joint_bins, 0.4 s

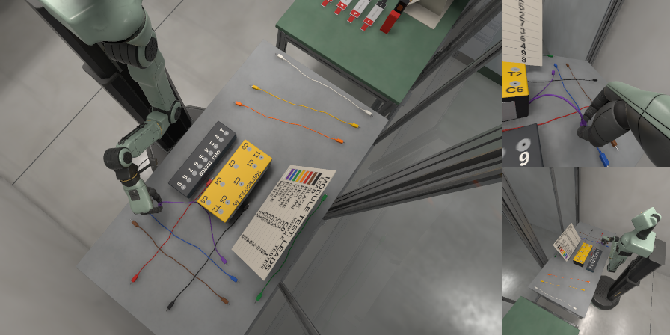R joints 69 -2 135 25 -97 -10, 334 -327 105, 19 10 -98, 72 -69 6, 0, tips 19 42 149, 22 69 151, 8 54 75, -13 52 67. Torso joints 656. Base. Camera 682 -191 1289, -14 17 -98, 76 65 0

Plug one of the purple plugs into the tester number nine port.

143 122 141 168 109 151 1 128 130 127 128 128 128 128 128 128 128 128 128 128 128 128 128
